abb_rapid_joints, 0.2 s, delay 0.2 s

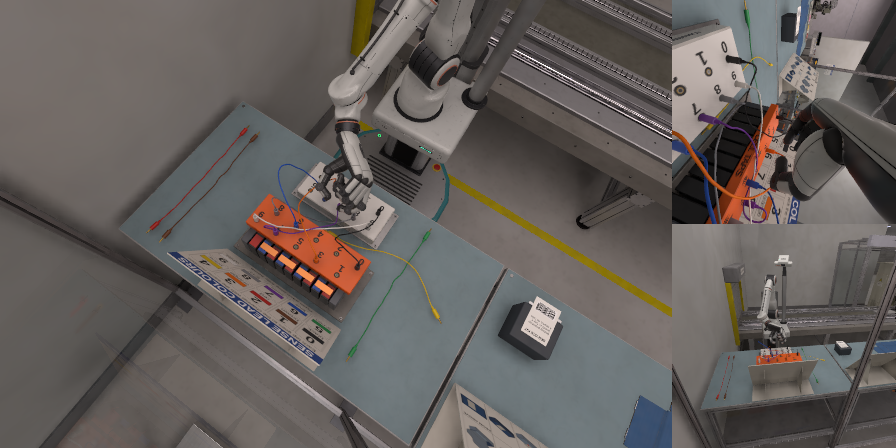R joints 22 -3 141 -65 -57 -9, 592 -19 194, 86 -13 -50, 15 99 0, 13, tips 24 42 154, 25 91 157, 9 62 105, -14 57 94, -30 55 84. Torso joints 525. Base. Camera 943 160 1113, -32 -14 -94, -53 85 5
MoveAbsJ [21.7,-3.2,140.5,-65.3,-57.2,-8.6], vmax, fine, tool0;
g_MoveTo 13.1;
Set_thumb [24.1,42.2,154.1];
Set_index [24.6,91.4,156.7];
Set_middle [9.1,61.9,105.2];
Set_ring [-13.9,57.1,93.7];
Set_little [-30.3,55.4,84.2];
Set_torso [524.8];
Set_base [0.0,0.0,0.0];

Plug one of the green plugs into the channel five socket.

MoveAbsJ [39.0,6.5,132.7,-81.4,-87.5,0.0], vmax, fine, tool0;
g_MoveTo 13.4;
Set_thumb [24.2,42.3,154.1];
Set_index [24.0,91.8,156.7];
Set_middle [9.0,62.0,105.4];
Set_ring [-14.0,57.2,93.7];
Set_little [-29.9,55.4,83.8];
